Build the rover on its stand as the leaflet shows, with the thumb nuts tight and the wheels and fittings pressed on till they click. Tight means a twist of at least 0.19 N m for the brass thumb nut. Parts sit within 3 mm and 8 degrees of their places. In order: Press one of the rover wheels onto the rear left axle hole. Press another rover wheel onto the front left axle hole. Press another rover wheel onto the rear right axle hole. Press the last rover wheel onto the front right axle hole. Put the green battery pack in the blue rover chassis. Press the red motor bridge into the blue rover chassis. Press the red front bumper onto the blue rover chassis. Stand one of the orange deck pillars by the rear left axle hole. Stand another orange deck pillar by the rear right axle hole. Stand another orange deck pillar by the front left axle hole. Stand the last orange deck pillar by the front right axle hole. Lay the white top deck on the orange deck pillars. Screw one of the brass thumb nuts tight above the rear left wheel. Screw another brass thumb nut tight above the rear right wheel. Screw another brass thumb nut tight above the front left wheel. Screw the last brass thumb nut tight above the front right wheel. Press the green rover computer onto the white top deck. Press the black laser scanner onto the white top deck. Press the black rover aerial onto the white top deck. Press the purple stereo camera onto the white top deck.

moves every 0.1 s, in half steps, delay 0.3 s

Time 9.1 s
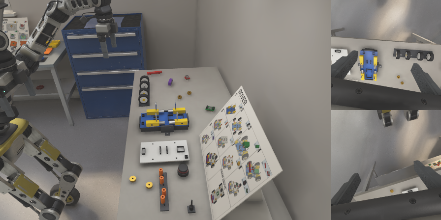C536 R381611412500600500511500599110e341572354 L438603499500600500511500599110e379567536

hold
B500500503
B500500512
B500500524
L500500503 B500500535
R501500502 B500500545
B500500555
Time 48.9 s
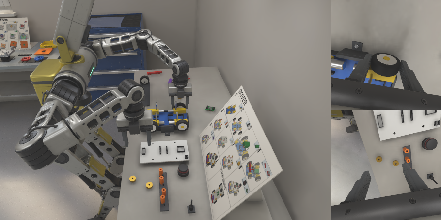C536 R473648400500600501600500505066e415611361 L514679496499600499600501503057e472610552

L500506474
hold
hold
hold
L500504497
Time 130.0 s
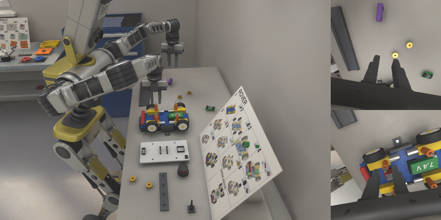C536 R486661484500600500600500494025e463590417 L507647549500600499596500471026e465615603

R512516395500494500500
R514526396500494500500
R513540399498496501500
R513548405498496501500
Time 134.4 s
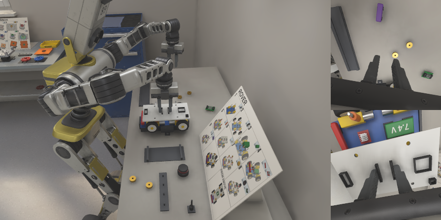C536 R497656465500600500600500504033e459590405 L507647549500600500596500471026e465615603

hold
hold
hold
hold
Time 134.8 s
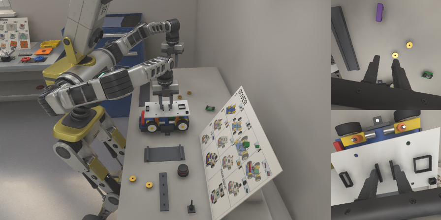C536 R497660470500600500600500504033e462592409 L507647549500600500596500471026e465615603

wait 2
R499500518
R498500535
R496500534498500501500
R499502521
R500504510
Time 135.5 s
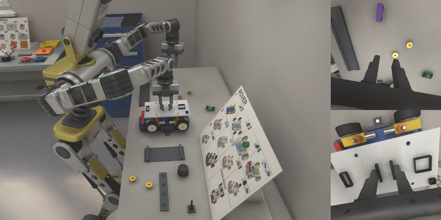C536 R497660473500600500600500504033e463592412 L507647549500600500596500471026e465615603

R500504503
R500508500
R500512500
R500514500
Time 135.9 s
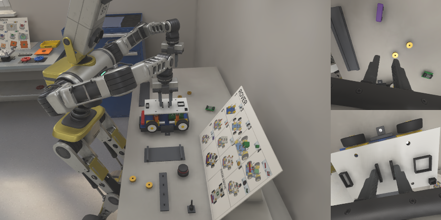C536 R497661477500600499600500504033e464593415 L507647549500600500596500471026e465615603

R500514500
R500516500
R500516500
hold
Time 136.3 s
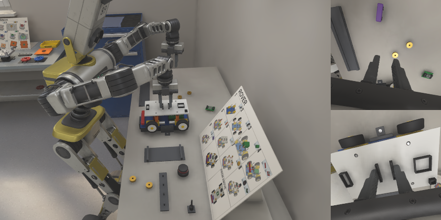C536 R497663477500600499600500504033e464594415 L507647549500600500596500471026e465615603

R500502500
hold
hold
R500500500
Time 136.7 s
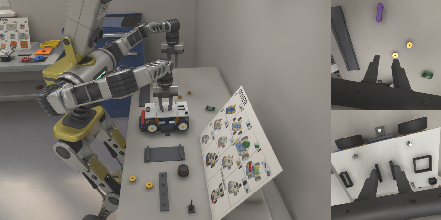C536 R497666477500600499600500504033e465595415 L507647549500600500596500471026e465615603

hold
hold
hold
R500500500500500500511
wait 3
R500490500
R500464500
R496450488
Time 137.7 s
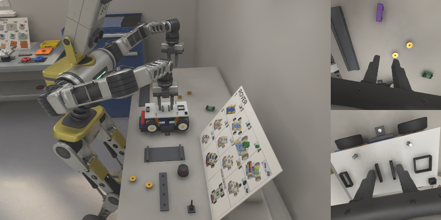C536 R497666477500600499600500504044e465595415 L507647549500600500596500471026e465615603

R483460460
R474482433500498500500
R469508417500496500500
R465526412501496502494
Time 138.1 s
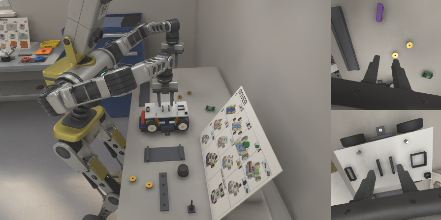C536 R496658475500600499600500504044e462591411 L507647549500600499596500471026e465615603

R465532412501496502500e457510422
R465530412500496500500
R465528412500496500500
R465530412500496500500
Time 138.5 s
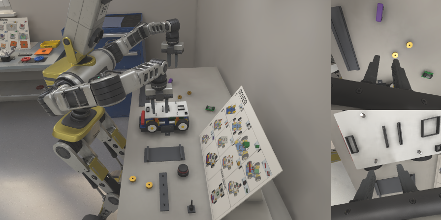C536 R489661457500600500600500507038e453592392 L507647549500600499596500471026e465615603

R464532411498496501500
R464532411498496501500e434518440
R465532412498496501500
R465530412500496500500
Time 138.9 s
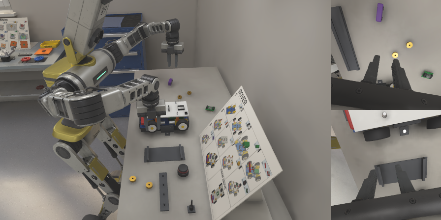C536 R481668437501600501599499510038e440597376 L507647549500600499596500471026e465615603

R465530412500496500500
R465530412498496501500
R465530412498496501500
R467528418500496500500
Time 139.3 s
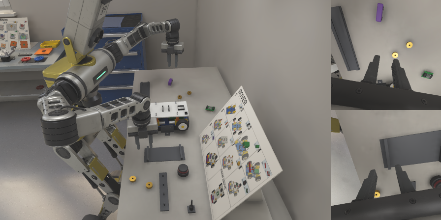C536 R473675417500600501599499513038e423603364 L507647549500600499596500471026e465615603

R473524432
R482516453498498501500
R492508478e486498499
hold
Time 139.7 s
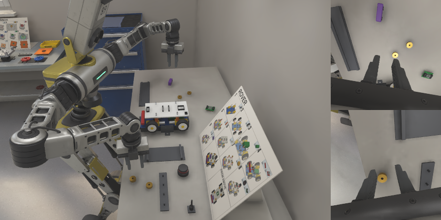C536 R466681398500600501599500516038e406611358 L507647549500600499596500471026e465615603

hold
hold
hold
hold
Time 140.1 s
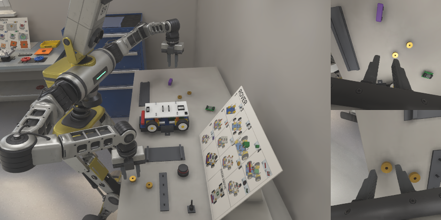C536 R464683394500600500599500517038e404611358 L507647549500600499596500471026e465615603

hold
R500510500
R501520502
R503524500
R500522500
R500512500
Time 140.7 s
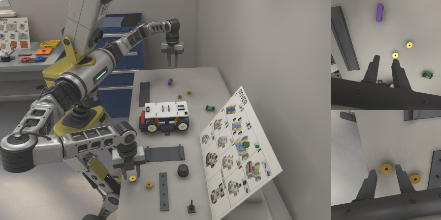C536 R465685394500600500599500517038e405611358 L507647549500600500596500471026e465615603

hold
R500500500
R500500500499500498462
hold
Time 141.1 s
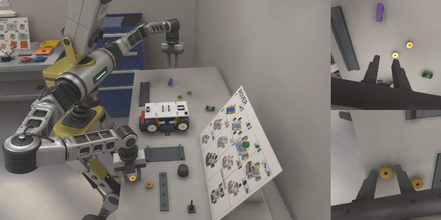C536 R465688394500600500599500517038e406612358 L507647549500600500596500471026e465615603

hold
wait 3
R503470507500496500500
R511444517500486500500
R528446544500466500500
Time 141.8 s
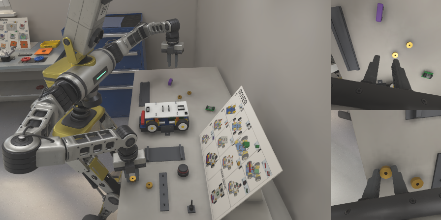C536 R465688394500600500599500517024e406612358 L507647549500600500596500471026e465615603

R545460572501448502500
R554466585501440502500e597462534
R555470587500438500500e594466540
R555470587502438499500e590474548
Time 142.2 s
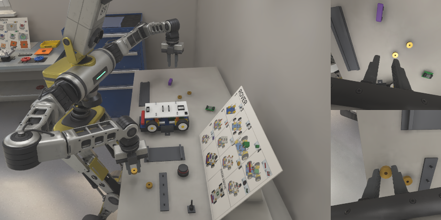C536 R469678401500600500594500535024e415606361 L507647549500600500596500471026e465615603

R554470585502438499500e584480553
R554468585502438499500e577480556
R554468585502438499500
R555470587502438499500
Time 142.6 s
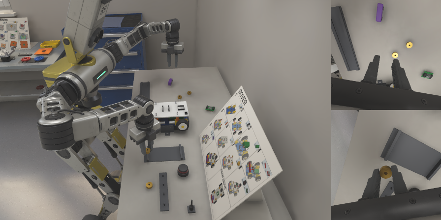C536 R481671421500600500567500575024e435600371 L507647549500600500596500471026e465615603

R555472587500438500500
R554470585500438500500
R554470585502438499500
R554472585502438499500e547498580
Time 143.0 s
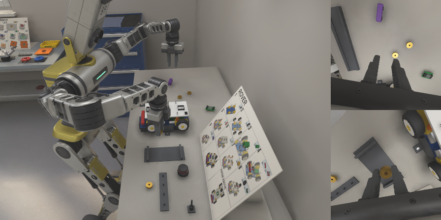C536 R493664440499600501524500597024e451598386 L507647549500600500596500471026e465615603

R550476581500442497500e541498583
R539496561500456497500e530508563
R525518537502472499500
R513518516500486500500
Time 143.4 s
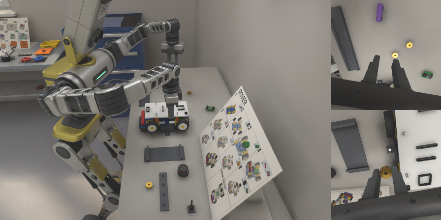C536 R504658457499600501482499598024e460598400 L507647549500600500596500471026e465615603

hold
hold
hold
hold
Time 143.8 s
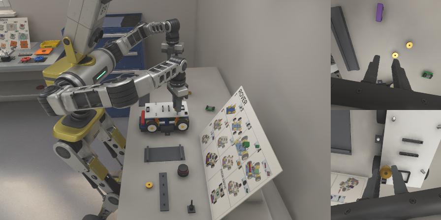C536 R510660467499600500459499591024e465600410 L507647549500600500596500471026e465615603

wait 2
R500506500
R500512500
R498514501
R498514501
